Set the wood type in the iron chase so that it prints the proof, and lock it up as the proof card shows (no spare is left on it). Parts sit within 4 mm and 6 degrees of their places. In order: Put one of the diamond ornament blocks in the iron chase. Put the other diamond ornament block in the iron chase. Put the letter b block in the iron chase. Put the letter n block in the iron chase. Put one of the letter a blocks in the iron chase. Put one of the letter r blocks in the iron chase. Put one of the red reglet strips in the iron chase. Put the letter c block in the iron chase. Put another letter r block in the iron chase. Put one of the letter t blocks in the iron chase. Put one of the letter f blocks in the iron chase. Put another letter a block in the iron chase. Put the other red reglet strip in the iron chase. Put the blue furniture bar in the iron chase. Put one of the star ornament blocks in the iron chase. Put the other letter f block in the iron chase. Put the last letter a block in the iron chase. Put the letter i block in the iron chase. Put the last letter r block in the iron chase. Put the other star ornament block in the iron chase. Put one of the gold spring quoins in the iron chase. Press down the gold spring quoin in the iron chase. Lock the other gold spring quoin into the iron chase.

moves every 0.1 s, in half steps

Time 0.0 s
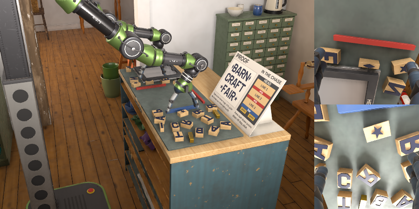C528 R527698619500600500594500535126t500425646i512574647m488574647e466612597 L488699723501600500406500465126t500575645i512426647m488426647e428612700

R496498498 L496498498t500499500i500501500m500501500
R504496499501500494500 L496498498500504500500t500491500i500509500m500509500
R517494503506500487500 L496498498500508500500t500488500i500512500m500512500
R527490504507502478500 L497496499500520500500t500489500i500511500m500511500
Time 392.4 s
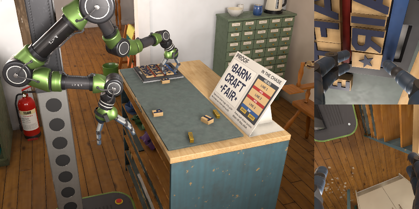C528 R453695551527596505595473517126t500425646i512574647m488574647e372617541 L514707756492600498594508533053t500535645i512465647m488465646e444644688

L499486498
L499476498t500501500
L499464498
L498466497
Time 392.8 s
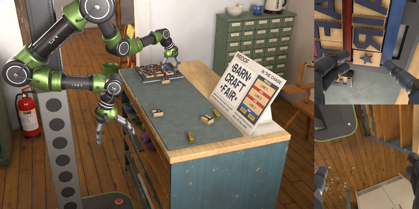C528 R453695551527596505595473517126t500425646i512574647m488574647e372617541 L514704756492600498594508533055t500536645i512465647m488465646e443644688

L498476497
hold
hold
hold
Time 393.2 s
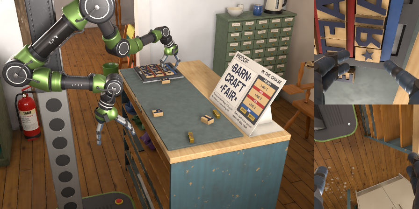C528 R453695551527596505595473517126t500425646i512574647m488574647e372617541 L514701756492600498594508533055t500537645i512465647m488465646e443644688

L491500523497500507500t500504500i500495500m500495500
L481500548496502512500t500513500i500487500m500487500
L476500569495502518500t500520500i500480500m500480500
L474504570495502518500t500516500
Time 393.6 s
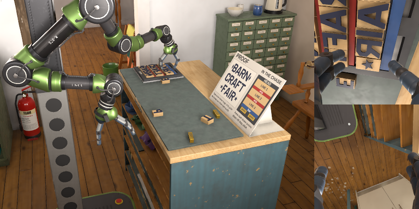C528 R453695551527596505595473517126t500425646i512574647m488574647e372617541 L512701762487599496594514532078t500548645i512453647m488453647e446640693

L480514549496500512500
L489524524
L494526506
L496520498
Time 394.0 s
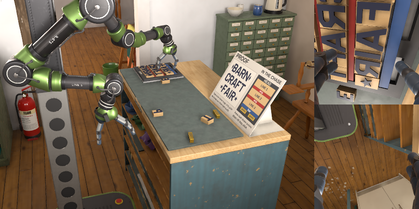C528 R453695551527596505595473517126t500425646i512574647m488574647e372617541 L509705769481598494593520531096t500557645i512444647m488444646e450635700

L495514496
L492510496
L486508493
L483504492
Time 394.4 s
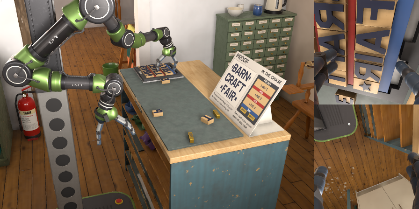C528 R453695551527596505595473517126t500425646i512574647m488574647e372617541 L508707768481598494593520532096t500557645i512444647m488444646e449636699

L486502493
hold
L495498496t500498501
Lt500497501
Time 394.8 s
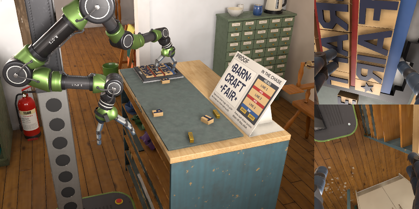C528 R453695551527596505595473517126t500425646i512574647m488574647e372617541 L507707768482598494593519532099t500560645i512444647m488444646e448637698

Lt500496501
Lt500495501
L502498499
L509496499t500494501
L513490501
L513482501t500495501
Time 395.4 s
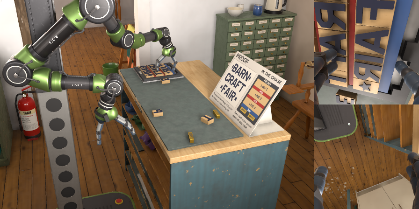C528 R453695551527596505595473517126t500425646i512574647m488574647e372617541 L508707768481598494593520532094t500555646i512444647m488444646e448636699

L508470502
L504456499t500501500
L501452494t500503499
L501458483499504498500
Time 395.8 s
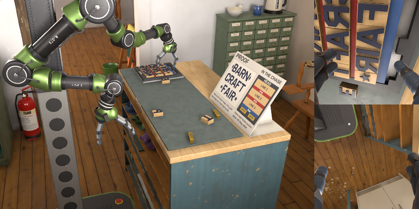C528 R453695551527596505595473517126t500425646i512574647m488574647e372617541 L509700768481598494593519531095t500556646i512444647m488444646e449636699

L502468463499510498500
L507474438498516497500t500501500
L513478407496524498500
L518478378495532496500
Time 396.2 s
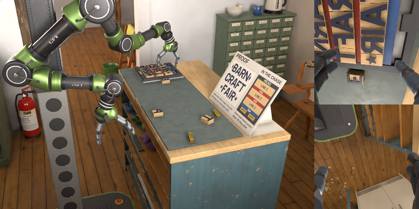C528 R453695551527596505595473517126t500425646i512574647m488574647e372617541 L511697759483598495595518524096t500557646i512444647m488444646e447640693

L519480358494538494500
L518480349494542494500
L517482348494542494500
L518488349494542494500
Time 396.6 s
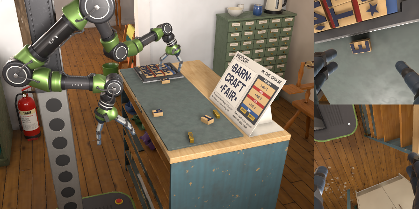C528 R453695551527596505595473517126t500425646i512574647m488574647e372618541 L514693732485599496599515497096t500557646i512444647m488444646e441647680

L518492349493542493500
L515496349494542494500
L514496347494544494500
L516498346494544494500
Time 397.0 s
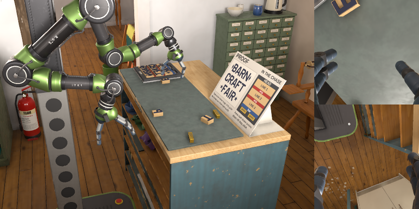C528 R453695551527596505595473517126t500425646i512574647m488574647e372618541 L517692706487599497595511472096t500557646i512444647m488444646e436651670

L516498346494542494500
L515498344496542493500
L518496345496542493500
L519498344496542493500
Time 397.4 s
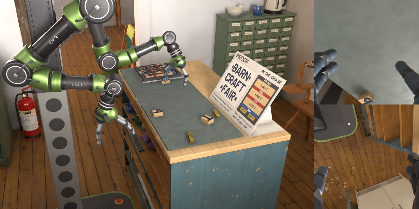C528 R453695551527596505595473517126t500425646i512574647m488574647e372618541 L521692680490600498586507449096t500557646i512444647m488444646e432653662

L522498344496542493500
L519500344495542496500
L516500346497542495500
L515502349497544495500
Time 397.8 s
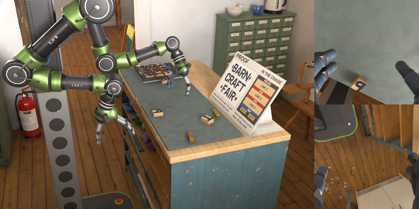C528 R453695551527596505595473517126t500425646i512574647m488574647e372617541 L524692654493600499570505429096t500557646i512444647m488444646e431653658

L517504348497544495500
L519504346497542495500
L520502345497542495500
L520500345497542495500
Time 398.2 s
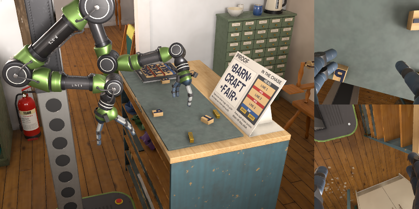C528 R453695551527596505595473517126t500425646i512574647m488574647e372617541 L527693627495600500550502413096t500557646i512444647m488444646e436652654

L520502345497542495500
L519506346498542494500
L520512348498542494500
L518518349498544494500
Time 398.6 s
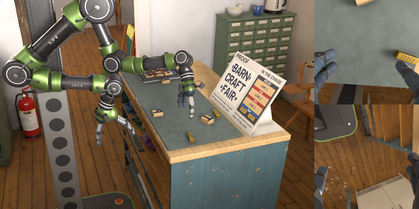C528 R453696551527596505595473517126t500425646i512574647m488574647e372617541 L531694601498600501527501404096t500557646i512444647m488444646e444649646

L518520359499540496500
L515522378498534497500
L512520406498526497500
L509520437498518497500
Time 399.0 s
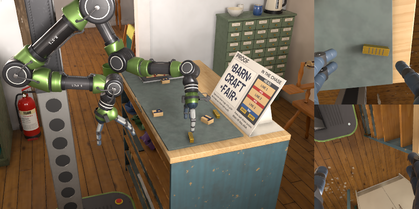C528 R453696551527596505595473517126t500425646i512574647m488574647e372617541 L533698581500600501507501400096t500557646i512444647m488444646e454644637

L505516463499512498500
hold
hold
hold
hold
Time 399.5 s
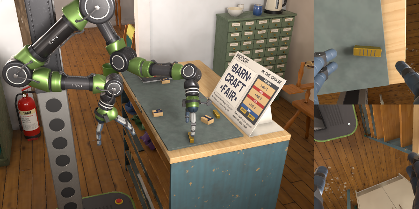C528 R453696551527596505595473517126t500425646i512574647m488574647e372617541 L534700578500600501504501400096t500557646i512444647m488444646e456642634

hold
hold
L499500503
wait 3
L501516502499496498500t500492500i500508500m500509500
L504534499499494498500t500488500i500512500m500512500
L502548499t500488500i500512500m500512500
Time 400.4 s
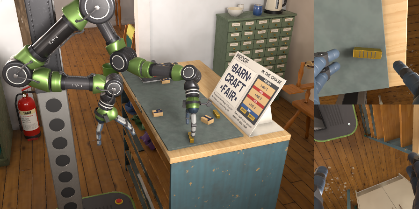C528 R453696551527596505595473517126t500425646i512574647m488574647e372617541 L534703578500600500505500400083t500551646i512451647m488451646e456642634

L499548498t500497500i500502500m500503500
L497540499t500492500i500506500m500507500
L497530499t500498500i500502500m500502500
L499518498t500493500i500506500m500506500
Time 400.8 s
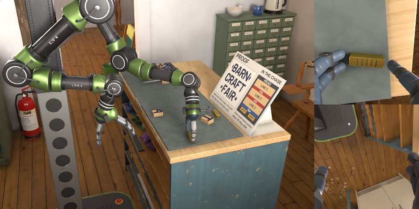C528 R453696551527596505595473517126t500425646i512574647m488574647e372617541 L534710578501600500506500400067t500542646i512457647m488458646e457641634

L497510499t500501500i500501500m500499500
L498506501m500499500
L498502501i500499500
Li500499500
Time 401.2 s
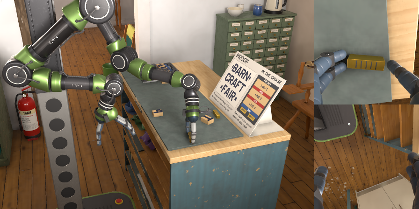C528 R453696551527596505595473517126t500425646i512574647m488574647e372617541 L534712577501600500506500400067t500543646i512459647m488459646e457641634

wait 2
Lt500495500i500505500m500505500
hold
Lt500495500i500505500m500505500
Lt500495500i500505500m500505500
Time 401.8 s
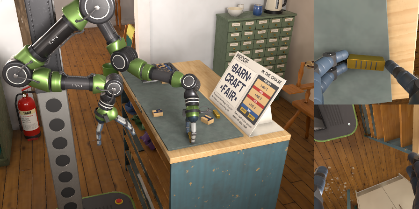C528 R453696551527596505595473517126t500425646i512574647m488574647e372617541 L534711577501600500506500400058t500538646i512463647m488462647e457641634

Lt500495500i500505500m500505500
Lt500500499i500505500m500499500
L498494501t500495499i500503499m500503499
L497486502t500490498i500506499m500508499
L497472502t500485497i500509498m500511498
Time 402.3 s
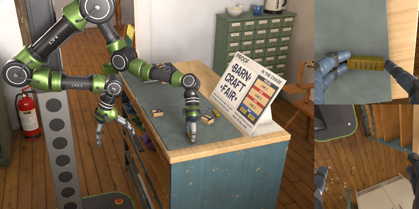C528 R453696551527596505595473517126t500425646i512574647m488574647e372617541 L534711577501600500506500400054t500536645i512467646m488463646e457641634

L498454501m500512499
L497446507499502498500t500487498i500506499m500515498
L497448517496506493500i500503500m500518497
L493456536494514487500t500488498m500519497
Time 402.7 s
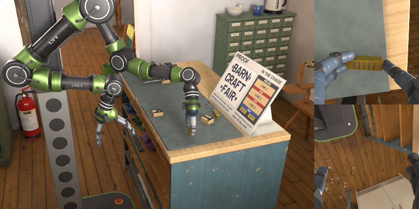C528 R453696551526596505595473517126t500425646i512574647m488574647e372617541 L534703578502600499505499400049t500533645i512473645m488461647e455642635

L491462559491526479500
L490464590492538477500
L489466622494550473500
L489464644501558468500
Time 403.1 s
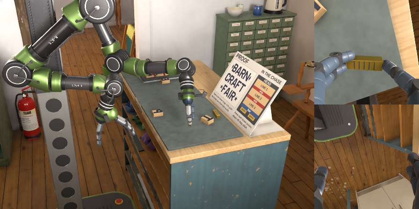C528 R453696551527596505595473517126t500425646i512574647m488574647e372617541 L533697592515599493485495401049t500533645i512473646m488462647e447648643

L489464654505564463500
L487468655512564461500
L486472653517562457500
L485476651525560457500
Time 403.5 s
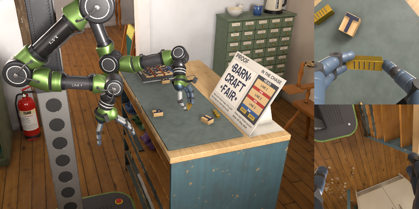C528 R453696551527596505595473517126t500425646i512574647m488574647e372617541 L532692614531594489454505411049t500533645i512473646m488462647e438651652

L485480651532558457500
L486484650539556458500
L486486650547554459500
L486488650555552464500
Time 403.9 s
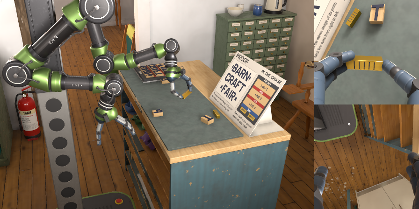C528 R453695551527596505595473517126t500425646i512574647m488574647e372617541 L530688643554584491431538438049t500533645i512473646m488462647e429653656

L486490650560550470500
L487492652563546480500
L489496654567544489500
L490500655568544501500
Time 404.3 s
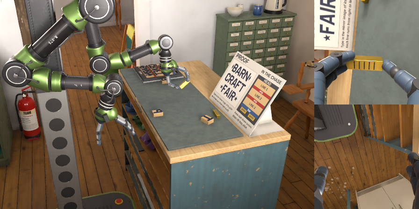C528 R453695551527596505595473517126t500425646i512574647m488574647e372617541 L529686669565576502426564477048t500533645i512473646m488462647e424654657

L491502654564544513500
L493504653558546526500
L493504653553548537500
L494506655546550544500
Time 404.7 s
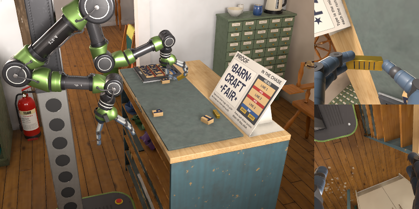C528 R453695551527596505595473517126t500425646i512574647m488574647e372617541 L527687695558581511419555520048t500533645i512473646m488462647e429653660

L495508656538552547500
L495510656529554548500
L493510657524556547500i500500501m500519496
L493514657517560544500
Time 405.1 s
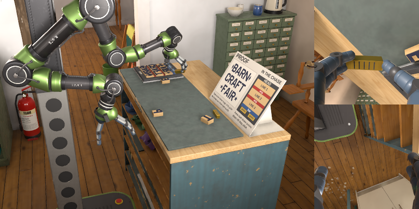C528 R453695551527596505595473517126t500425646i512574647m488574647e372617541 L526689722539592511420527554048t500533645i512473646m488462647e442649669

L493524657511562543500
L493530657506564539500
L492530659502564532500
L491526647499560527500
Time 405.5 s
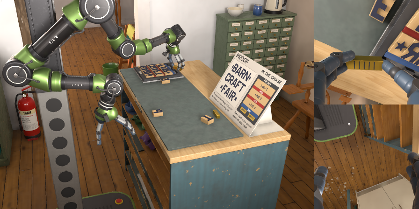C528 R453695551527596505595473517126t500425646i512574647m488574647e372617541 L524695748519598503442509581048t500533645i512473647m488462647e453642683

L490524626494552523500
L492524596490542518500
L493526567488530518500
L496522538489518512500
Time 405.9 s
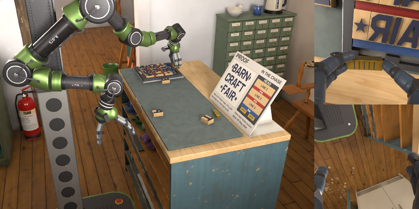C528 R453695551527596505595473517126t500425646i512574647m488574647e372617541 L523700766506600494464508593048t500533645i512473647m488462647e461631697

L499512517
L499502506498504504500
hold
L499496498500500500500
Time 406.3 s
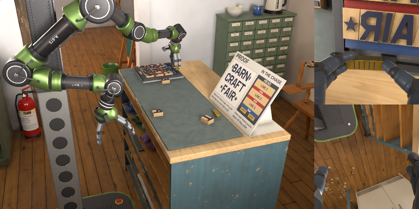C528 R453695551527596505595473517126t500425646i512574647m488574647e372617541 L523701769502600490468510594048t500533645i512473647m488462647e464626701

hold
hold
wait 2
L499496496
L498496494
